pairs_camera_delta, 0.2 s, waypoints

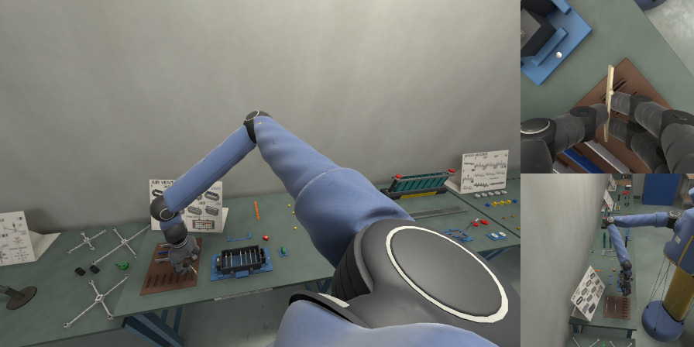R -318 408 781, -4 80 60, -61 46 -64, 0, tips 0 -9 175, 15 10 177, -15 10 177. Base. Camera 876, 0 -80 -60

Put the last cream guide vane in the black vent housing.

position x=+33 y=-17 z=-6 rotation rx=+0.0 ry=-18.3 rz=-13.1 thumb thumb_x=+0 thumb_y=+25 thumb_z=-15 index index_x=+0 index_y=-23 index_z=-12 middle middle_x=+0 middle_y=-22 middle_z=-11 | base forward=+0 left=+0 turn_left=+0.0
